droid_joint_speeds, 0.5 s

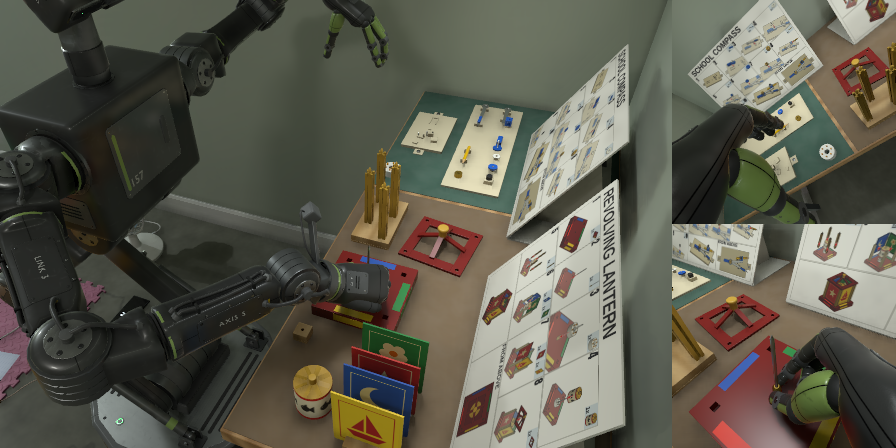R joints 77 39 -87 96 79 -35 53, 527 -8 828, -19 59 -79, 95 31 0, 0, tips 15 36 125, 16 58 126, 6 44 68, -10 41 61, -22 40 55. L joints 5 93 38 120 95 -94 32, 350 384 1057, 0 0 -100, -100 0 0, 96, tips 15 12 123, 21 -106 124, 4 -106 125, -13 -107 122, -28 -104 102. Torso joints 292. Base. Camera 747 -643 1540, -30 70 -65, 92 38 -2

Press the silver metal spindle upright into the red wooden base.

[-0.02, 0.00, -0.01, 0.01, -0.02, 0.01, 0.01, 1.00, -0.001, 0.003, -0.001, 0.001, -0.005, -0.002, 0.000, 0.000, -0.005, 0.000, 0.002, -0.002, 0.000, 0.002, -0.004, 0.00, 0.00, 0.00, 0.00, 0.00, 0.00, 0.00, 0.00, 0.000, 0.000, 0.000, 0.000, 0.000, 0.000, 0.000, 0.000, 0.000, 0.000, 0.000, 0.000, 0.000, 0.000, 0.000, 0.000, 0.000, 0.000, 0.000]
